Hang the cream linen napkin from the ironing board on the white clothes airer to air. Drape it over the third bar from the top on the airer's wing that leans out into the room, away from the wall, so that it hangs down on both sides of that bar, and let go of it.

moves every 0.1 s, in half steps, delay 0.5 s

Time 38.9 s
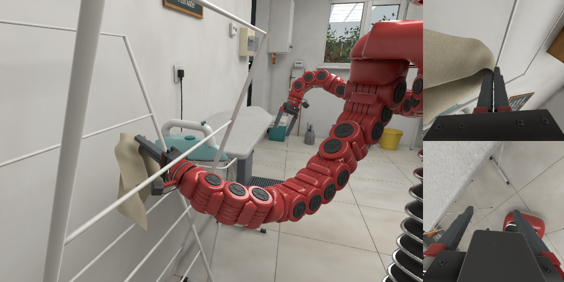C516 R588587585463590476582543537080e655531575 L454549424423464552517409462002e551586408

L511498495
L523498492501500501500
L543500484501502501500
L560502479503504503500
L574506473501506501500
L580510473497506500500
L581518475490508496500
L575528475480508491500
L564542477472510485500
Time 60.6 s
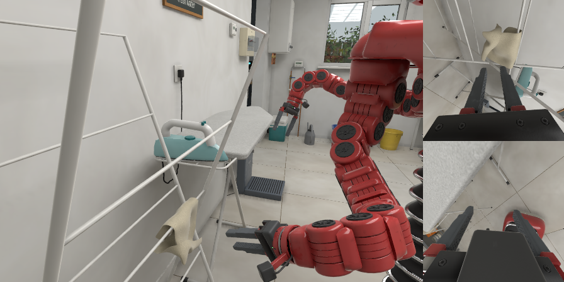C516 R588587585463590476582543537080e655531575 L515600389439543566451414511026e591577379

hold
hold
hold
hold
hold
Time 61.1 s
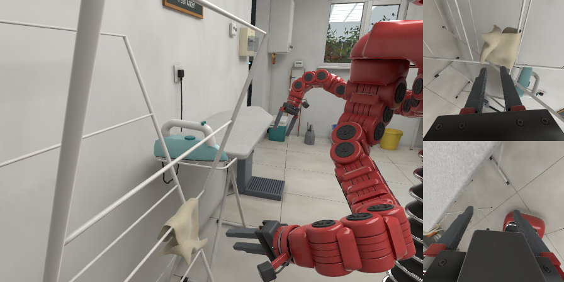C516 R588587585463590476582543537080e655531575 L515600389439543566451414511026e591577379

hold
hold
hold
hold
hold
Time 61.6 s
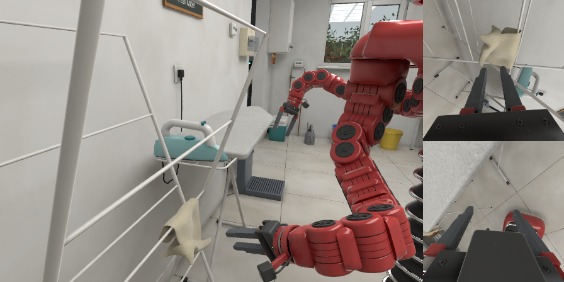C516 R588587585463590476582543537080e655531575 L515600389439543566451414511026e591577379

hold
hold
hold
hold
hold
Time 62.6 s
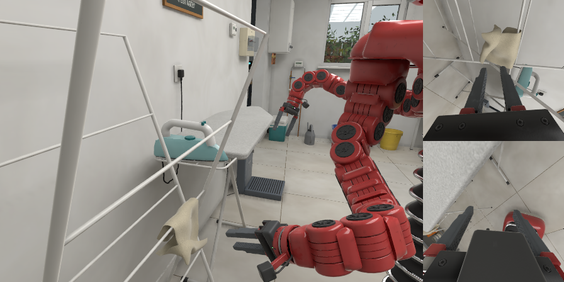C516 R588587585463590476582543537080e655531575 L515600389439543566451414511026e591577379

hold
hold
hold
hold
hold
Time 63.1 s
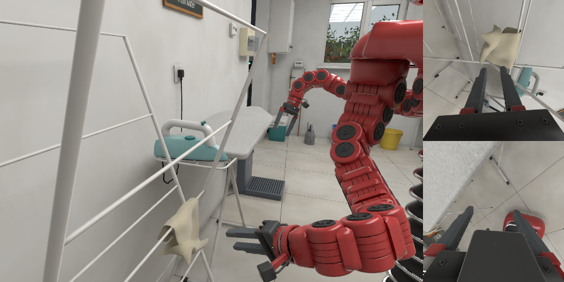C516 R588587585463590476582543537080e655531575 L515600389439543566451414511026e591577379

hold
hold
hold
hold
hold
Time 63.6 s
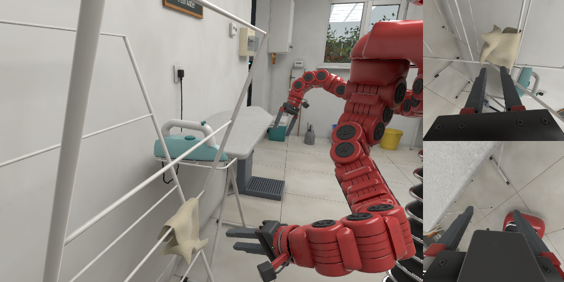C516 R588587585463590476582543537080e655531575 L515600389439543566451414511026e591577379

done
